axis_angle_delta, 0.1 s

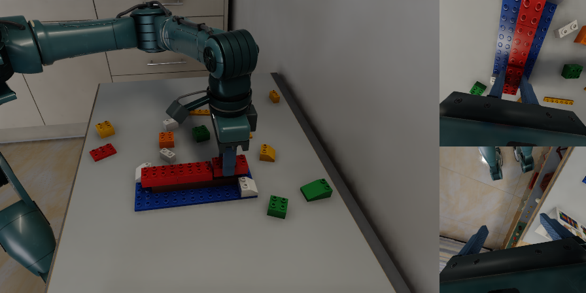R 351 -34 285, 0 0 -100, 0 100 0, 110. L 400 477 63, 0 0 -100, -83 55 0, 30. Base. Camera 691 183 463, -54 52 -66, 68 73 2

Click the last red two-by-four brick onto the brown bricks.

right position: 0.0 0.0 0.0
left position: 0.0 0.0 -0.2; gripper: 2.1
base: 0.0 0.0 0.0
